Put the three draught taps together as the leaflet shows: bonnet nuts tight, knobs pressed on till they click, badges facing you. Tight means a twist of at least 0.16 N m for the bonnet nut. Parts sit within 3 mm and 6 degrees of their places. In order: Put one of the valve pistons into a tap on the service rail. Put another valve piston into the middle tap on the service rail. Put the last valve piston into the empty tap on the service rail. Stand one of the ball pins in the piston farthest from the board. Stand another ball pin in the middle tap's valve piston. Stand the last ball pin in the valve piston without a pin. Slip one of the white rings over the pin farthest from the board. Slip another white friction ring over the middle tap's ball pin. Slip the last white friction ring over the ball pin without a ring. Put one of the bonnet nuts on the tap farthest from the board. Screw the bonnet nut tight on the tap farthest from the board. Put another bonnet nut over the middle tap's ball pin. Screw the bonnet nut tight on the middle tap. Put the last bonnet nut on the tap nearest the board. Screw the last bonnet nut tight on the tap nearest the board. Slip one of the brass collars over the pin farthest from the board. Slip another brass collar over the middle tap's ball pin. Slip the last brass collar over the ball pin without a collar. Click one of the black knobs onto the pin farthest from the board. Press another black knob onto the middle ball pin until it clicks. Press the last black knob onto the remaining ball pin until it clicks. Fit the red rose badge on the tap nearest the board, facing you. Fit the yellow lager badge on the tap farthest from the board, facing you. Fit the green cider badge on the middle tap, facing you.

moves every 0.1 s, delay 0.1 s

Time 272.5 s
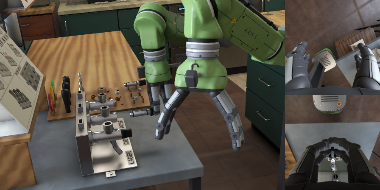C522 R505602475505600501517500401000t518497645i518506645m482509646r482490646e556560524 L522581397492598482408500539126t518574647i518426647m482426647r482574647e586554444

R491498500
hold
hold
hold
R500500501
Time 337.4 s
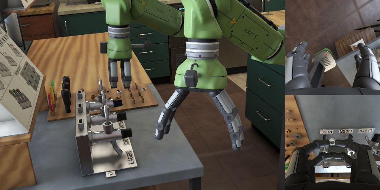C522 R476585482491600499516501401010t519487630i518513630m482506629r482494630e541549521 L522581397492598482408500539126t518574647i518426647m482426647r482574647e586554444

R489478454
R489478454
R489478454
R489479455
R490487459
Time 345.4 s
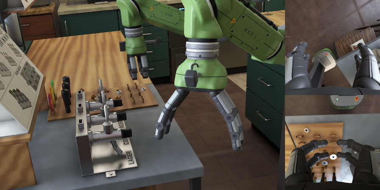C522 R492600541502600499517499402020t519482630i518518630m482518630r482482630e565561548 L522581397492598482408500539126t518574647i518426647m482426647r482574647e586554444

R514516548502500498500
R512521542501500498500
R510526532
R506524518501500499500
R502518507
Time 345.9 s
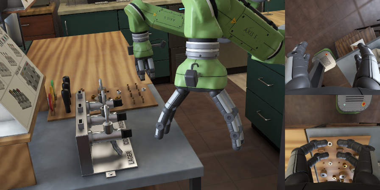C522 R498612563506600500517499402020t519482630i518518630m482518630r482482630e569564551 L522581397492598482408500539126t518574647i518426647m482426647r482574647e586554444

R501510501
R501502500
hold
hold
hold
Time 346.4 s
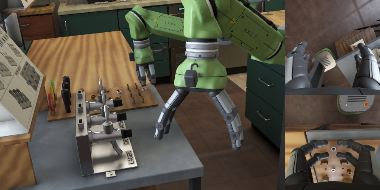C522 R498615564506600501517500402020t519482630i518518630m482518630r482482630e569565551 L522581397492598482408500539126t518574647i518426647m482426647r482574647e586554444

hold
R500500499
hold
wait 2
R503506499
R504513498
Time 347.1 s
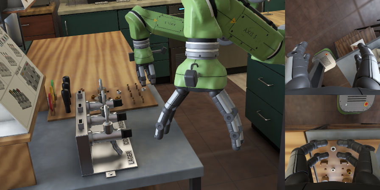C522 R497616563506600501517500402020t519482630i518518630m482518630r482482630e569565551 L522581397492598482408500539126t518574647i518426647m482426647r482574647e586554444

R503514499
R502511500
R501506500
R501502500
hold
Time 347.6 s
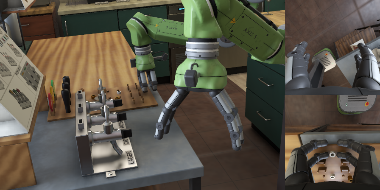C522 R498621563506600501517500402020t519482630i518518630m482518630r482483630e570567551 L522581397492598482408500539126t518574647i518426647m482426647r482574647e586554444

Rt500503500i500497500m500498500r500502500
Rt500505500i500495500m500496500r500504500
hold
Rt500503500i500495500m500496500r500504500
Rt500503500i500495500m500501500r500499500
Rt500503500i500495500m500501500r500499500
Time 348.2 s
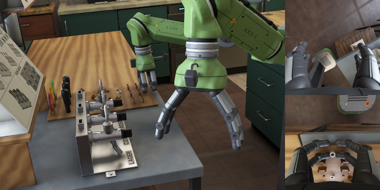C522 R498621563506600501517500402009t519487630i518512630m482514630r482486630e571567551 L522581397492598482408500539126t518574647i518426647m482426647r482574647e586554444

Rt500503500i500495500
Rt500503500i500495500
Rt500504500i500496500
Ri500497500
Rt500504500
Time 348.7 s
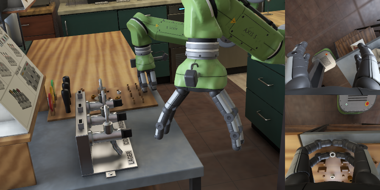C522 R498621563506600501517500402000t519492631i518506631m482515630r482485630e571567551 L522581397492598482408500539126t518574647i518426647m482426647r482574647e586554444

Rt500499499i500498499m500499500r500501500
Rt500501498i500495497m500496499r500504499
Rt500504496i500491494m500492496r500508496
Rt500506496i500490493m500491495r500509495
hold
Rr500508496
